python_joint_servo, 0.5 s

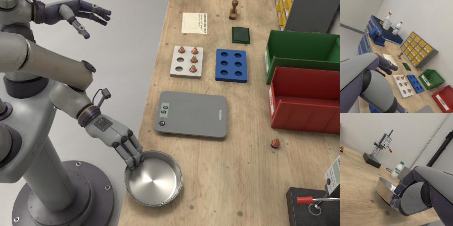R joints -23 27 126 69 -71 -39, 501 -252 951, 46 -30 -84, 65 -53 54, 0, tips 17 48 136, 23 63 138, 5 62 137, -13 67 134. L joints -63 3 133 98 -80 16, 351 113 1116, 88 -30 -38, -29 -95 9, 106, tips 17 12 136, 28 -115 137, 5 -116 138, -18 -116 134. Camera 614 -694 1674, -3 64 -77, 100 5 0
right.servo_j([-0.400, 0.464, 2.196, 1.207, -1.241, -0.683])
right.gripper.move(0.000)
right.move_thumb(0.017, 0.048, 0.136)
right.move_index(0.023, 0.063, 0.138)
right.move_middle(0.005, 0.062, 0.137)
right.move_ring(-0.013, 0.067, 0.134)
left.servo_j([-1.092, 0.049, 2.326, 1.710, -1.399, 0.286])
left.gripper.move(0.106)
left.move_thumb(0.017, 0.012, 0.136)
left.move_index(0.028, -0.115, 0.137)
left.move_middle(0.005, -0.116, 0.138)
left.move_ring(-0.018, -0.116, 0.134)

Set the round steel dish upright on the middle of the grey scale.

right.servo_j([-0.513, 0.497, 2.190, 1.073, -1.306, -0.662])
right.move_thumb(0.020, 0.071, 0.125)
right.move_index(0.022, 0.045, 0.131)
right.move_middle(0.005, 0.054, 0.134)
right.move_ring(-0.013, 0.064, 0.133)
